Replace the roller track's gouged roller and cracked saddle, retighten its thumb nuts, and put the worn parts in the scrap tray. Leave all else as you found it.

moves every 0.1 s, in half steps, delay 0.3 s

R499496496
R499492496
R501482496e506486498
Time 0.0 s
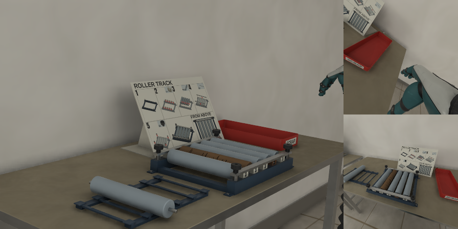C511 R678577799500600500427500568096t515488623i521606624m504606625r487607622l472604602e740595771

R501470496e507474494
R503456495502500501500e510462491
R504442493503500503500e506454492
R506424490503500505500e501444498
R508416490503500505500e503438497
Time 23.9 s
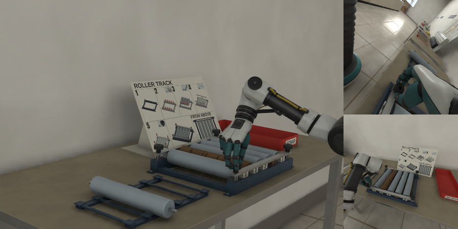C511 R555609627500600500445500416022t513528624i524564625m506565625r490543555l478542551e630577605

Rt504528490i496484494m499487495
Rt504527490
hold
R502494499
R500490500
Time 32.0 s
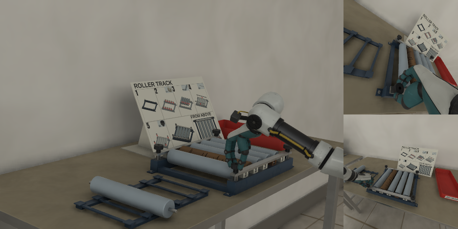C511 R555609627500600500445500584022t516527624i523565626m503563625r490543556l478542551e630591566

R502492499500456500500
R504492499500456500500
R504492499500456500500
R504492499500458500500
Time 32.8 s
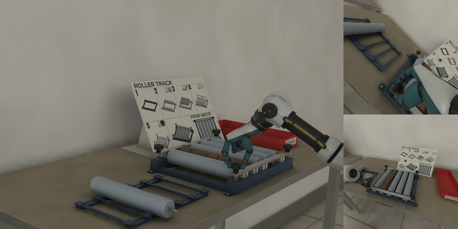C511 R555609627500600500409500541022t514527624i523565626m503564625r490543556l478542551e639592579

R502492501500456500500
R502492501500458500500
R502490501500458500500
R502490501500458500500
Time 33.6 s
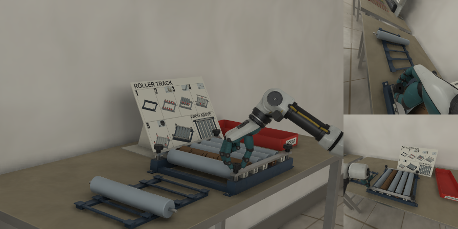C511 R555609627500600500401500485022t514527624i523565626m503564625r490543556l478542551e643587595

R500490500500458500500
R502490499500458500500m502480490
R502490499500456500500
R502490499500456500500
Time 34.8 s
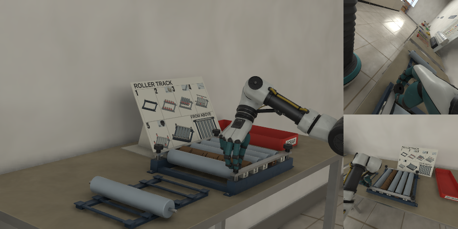C511 R555609627499600500445500416022t512527624i523564625m505565625r490543556l478542551e629577605

R502490499t505538483
hold
Rt504529489i497483493m498485493
R502494499t501510497i499494498m499494498
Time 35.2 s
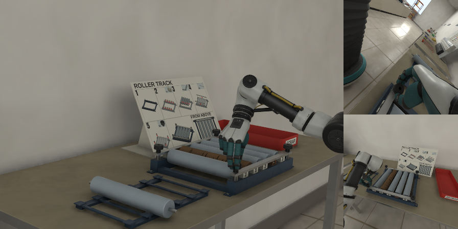C511 R555609627500600499454499411022t512527624i524564625m508565626r490543556l478542551e626575605

R502498499502504499500t500499500i500501500m500501500
R500498500502516499500t500497500i500503500m501503500
R500498500502534499500t500495500i499505500m501505500
R502498499499558498500t502488500i499513499m500513499r500498504l500500503
R501498498500576500500t503490500i499513499r500499504l500499503
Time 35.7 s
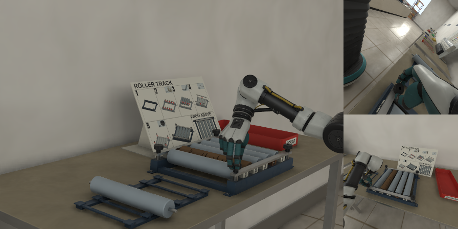C511 R555609627500600500454499411024t511526624i524565626m507566626r490543556l478542551e626575605

R503498495500584500500t503494501i500507500m499506500r500498507l501498506
R501496496500586500500t502499500i500501500m499500500
R501496496500586500500i501498500r500500504l500500503
R499496496500586500500t500501500r500500502l500500502
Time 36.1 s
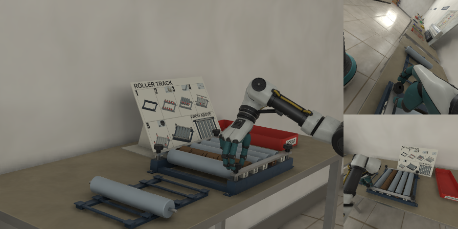C511 R555609628500600500427500431046t513516624i523578625m507578625r490541559l478541553e634580604

R501498496500586500500r500500502
R499498498500588500500
R501498498502588499500r500500501l500499501
R501496496502586499500r500500501
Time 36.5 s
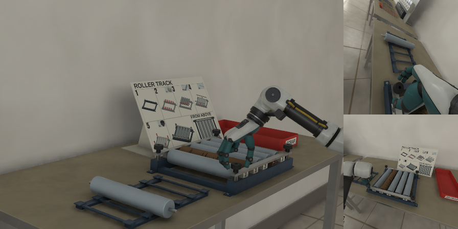C511 R555609627500600500402500481048t515515624i524578625m506578625r490541564l479540558e642587596

R501498496502586499500
R499498496502586499500
R499498498501586498500
R499498498501586498500
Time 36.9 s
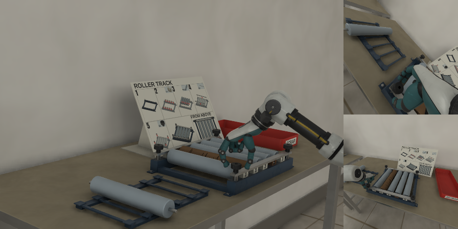C511 R556609627500600499407500537047t515516624i524578625m506578625r490540566l479539559e640592581

R499498498499586498500
R499500496499586498500
R499498496499588498500
R499498496501586498500
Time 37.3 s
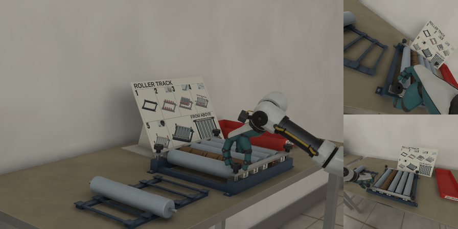C511 R556609628499600500442500581047t515516624i524578625m506578625r490540566l479539559e631591567

R499496496501586498500
R499498496499584498500
R499496498500572500500
R499496498500554500500
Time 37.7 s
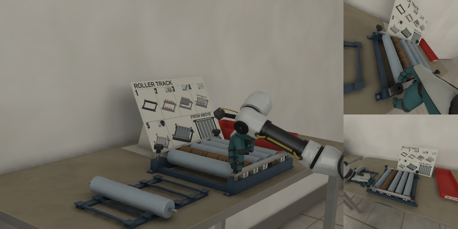C511 R556609628499600500495500600047t515516624i524578625m506578625r490540566l479539559e621587563

R501496498500530500500
hold
hold
hold
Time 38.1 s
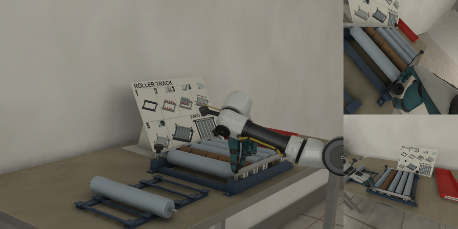C511 R555609627500600500542500591047t515516624i524578625m506578625r490540566l479539559e612581565

hold
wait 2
R499498498
hold
hold
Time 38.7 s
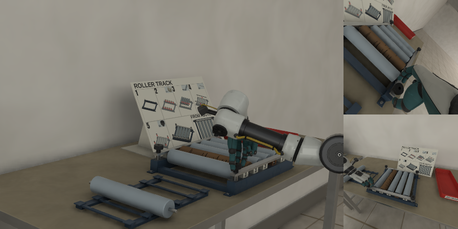C511 R555609627500600500546500589047t515516624i524578625m506578625r490540566l479539559e611581566

hold
Rt500505500i500495500m500495500
hold
Rm500495500
Rt500504500i500496500m500495500
Ri500496500m500495500
Rt500504500m500495500
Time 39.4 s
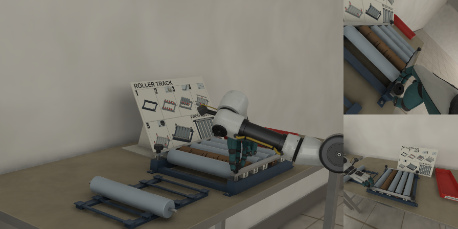C511 R555609627500600500546500589039t515520624i524574625m506574625r490540566l479539559e611580566

Rt500504500i500496500m500495500
Rt500504500i500496500m500495500
Rt500499500m500495500
Ri500496501m500500499
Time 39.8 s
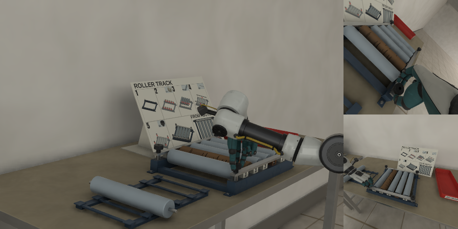C511 R555609627500600500546500589030t515523624i524570625m506568625r490540566l479539559e611580566

Rt500502500i499501500m500498499
Rt502518496i499494498m499491497r500500499l500501499
Rt503532490i498487495m499484494r500500497l501500497
Ri498486496l501501497
Rt503529490i498486496m500484493r500500497
Rr500500497l501500498
